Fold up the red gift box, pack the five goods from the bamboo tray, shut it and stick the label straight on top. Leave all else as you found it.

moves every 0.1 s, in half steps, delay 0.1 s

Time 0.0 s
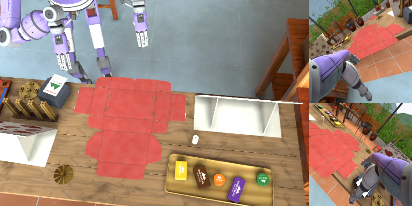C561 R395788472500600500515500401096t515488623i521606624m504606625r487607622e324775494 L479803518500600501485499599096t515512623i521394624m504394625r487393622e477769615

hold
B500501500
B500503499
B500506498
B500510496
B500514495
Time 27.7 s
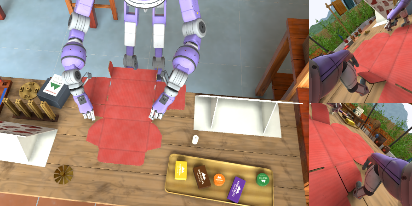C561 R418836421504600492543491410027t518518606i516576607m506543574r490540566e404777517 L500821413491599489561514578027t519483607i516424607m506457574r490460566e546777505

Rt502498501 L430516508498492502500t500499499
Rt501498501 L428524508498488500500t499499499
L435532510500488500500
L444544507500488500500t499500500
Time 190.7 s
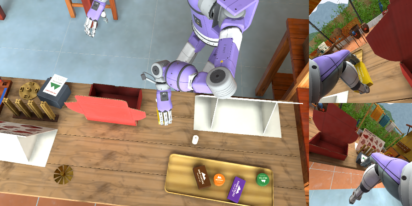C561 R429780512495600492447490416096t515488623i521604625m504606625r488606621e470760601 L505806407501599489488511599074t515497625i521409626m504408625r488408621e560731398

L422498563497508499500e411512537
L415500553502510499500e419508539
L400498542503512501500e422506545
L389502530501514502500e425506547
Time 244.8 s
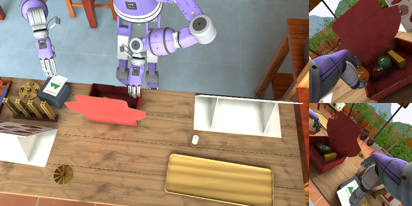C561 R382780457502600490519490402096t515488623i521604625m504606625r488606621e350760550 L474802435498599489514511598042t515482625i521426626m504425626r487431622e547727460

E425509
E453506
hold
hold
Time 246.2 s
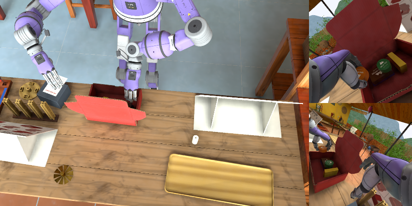C561 R391778434528595484548472417078t515499625i521591627m504594625r488593621e356768528 L469804430498599489514511598042t515482625i521426626m504425626r487431622e542729458

R524502400490460485500t500510500i500489500m500488500r500488500 L481508482
R514506413495472495500t500509500i500489500m500494500r500495500 L484506484
R510510424498478500500t500509500i500490500m500495500r500496500 L486506488
R507508449498484502500t500502500i500495500m500496500 L491504491
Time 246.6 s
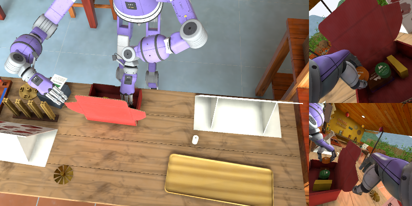C561 R397778412544589488567459438055t515511625i521582626m504580625r488578621e370765500 L465806426498599489514511598042t515482625i521426626m504425626r487431622e538730456

R503502477t500502500i500497500
Rt500502499i500497499
R496500501500502500500t501510498i500494499m500497499
Rt500502500i500499500m500499500
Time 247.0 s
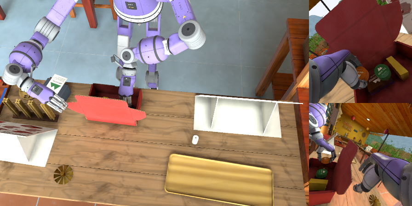C561 R398779405544589491571459443045t515516625i521576625m504576625r488577621e375758490 L463807425498599489514511598042t515482625i521426626m504425626r487431622e537731456

Ri500502500m500501500
hold
Rm500501500
R500500502 L502500500500498498500
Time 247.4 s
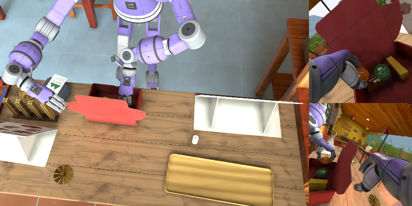C561 R398779405544589491571459443043t515518625i521576625m504576625r488577621e375758490 L464807425498599489514511598042t515482625i521426626m504425626r487431622e537731456

hold
L500500500500500500500
hold
hold
L500532500514500498500
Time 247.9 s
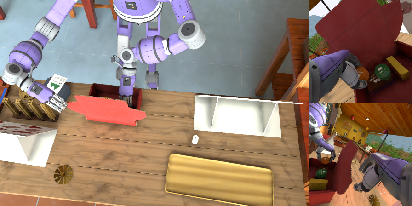C561 R398779406544589491571459443043t515518625i521576625m504576625r488577621e375759491 L464807425498599489514512598042t515482625i521426626m504425626r487431622e537731456

L500564498524500497500e486520498
L500566498518500497500e484526498
L500546498e490524499
L500526502
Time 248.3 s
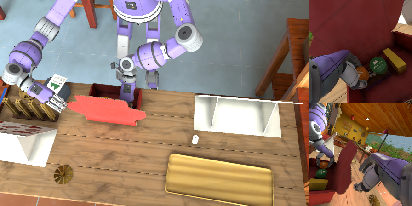C561 R397779405544589491571459443043t515518625i521576625m504576625r488577621e375759491 L464819425500600501514499599042t515482625i521426626m504425626r487431622e534735456

L500508500
R498498500 L500500500
hold
R502504500
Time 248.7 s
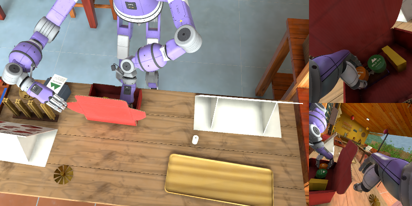C561 R397779406544589491571459443043t515518625i521576625m504576625r488577621e375759491 L464821425500600500514500599042t515482625i521426626m504425626r487431622e533737456

R512524496500494500500 L500502500
R523548493500488500500 L500504500
R529560492500486500500 L500506500
R530560496500486500500 L500508500t503471492m502511496
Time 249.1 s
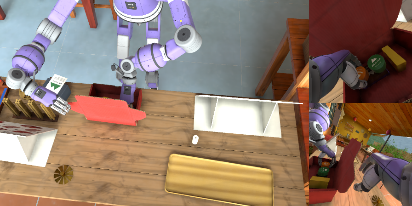C561 R401786405545589493574459447043t515518625i521576625m504576625r488577621e378759488 L464821425500600500514500599042t515482625i521426625m504425626r487431622e533737456

R526560496500486502500 L500510500
R524558497502488502500 L500512500
R515534506506500497500
R504510518509514495500
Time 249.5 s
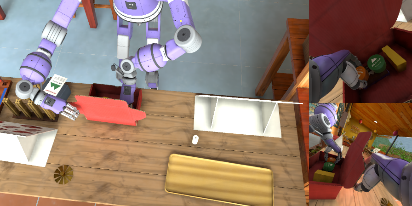C561 R407798405545589498578459453043t515518625i521576625m504576625r488577621e385756482 L464821425500600500514500599042t515482624i521426625m505425625r487431622e533738456

R495500525513522494500
R497496523515524494500
R500498516515526492500
R502500514517530492500t502499500
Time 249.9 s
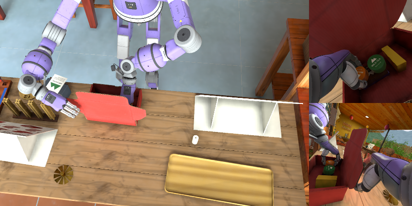C561 R406798409549587499568462437043t513518625i521576625m504576625r488577621e380767492 L463821425500600500514500599042t515482624i521426625m505425625r487431622e533738456

R502500514517530490500
R504500512515530490500e480526545
R505502509513530490500t504500500
R505502509512532488500 Lt505471492i498517496m500511498
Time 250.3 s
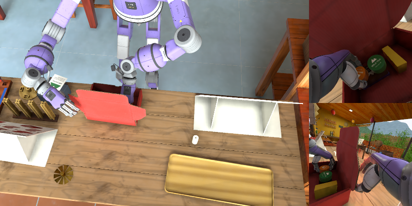C561 R407798412554584497549466419044t512517624i521576625m504576625r488577621e376774502 L463821425500600500514500599042t514482624i521426625m505425625r487431622e533738456

R505502509510532488500t505500500
R507502509510530488500t506500500
R511502507511532490500
R513502506511530492500t506501500
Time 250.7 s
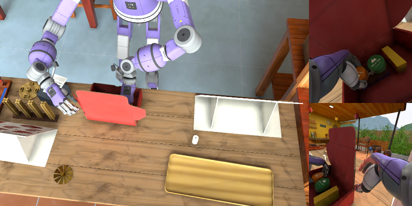C561 R408798414560580491525470408044t513517624i521576625m504576625r488577621e373779511 L463821425500600500514500599042t515482624i520426625m504425625r487431622e533738456

R519502503509522495500t506501500
R520502501508514497500
R522502499506506499500 L502510500502500500500
R520502497506500501500t504502500
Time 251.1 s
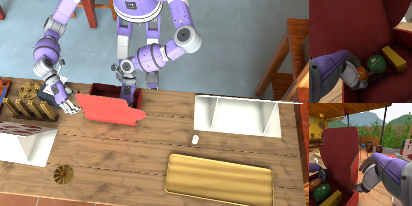C561 R412798415560579487511476404045t516516624i521576625m504576625r488577621e373782516 L463821425500600500514500599042t515482624i520426625m504425625r487431622e533738456

R514502496
Rt503502500
hold
Rt501503500 Lt503471492
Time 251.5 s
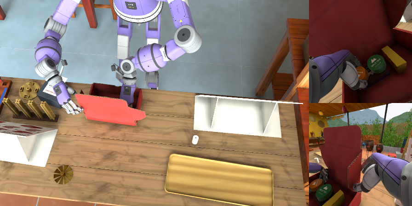C561 R414799414560579489512478403045t517516624i521576625m504576625r488577621e374781515 L463821425500600500515500599042t515482624i520426625m504425625r487431622e533738456

L500500498500500500500
hold
Rt500503500
hold
Lt501471492i500517496
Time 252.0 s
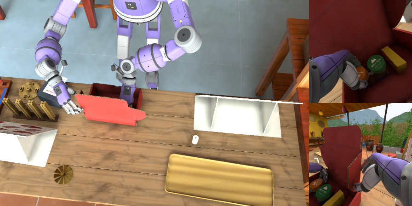C561 R414799414560579489512478403044t516517624i521576625m504576625r488577621e374781515 L463821425500600500515500599042t516482624i520426625m504425625r487431622e533738456

Rt500502500 L500500500
hold
hold
Rt501501500
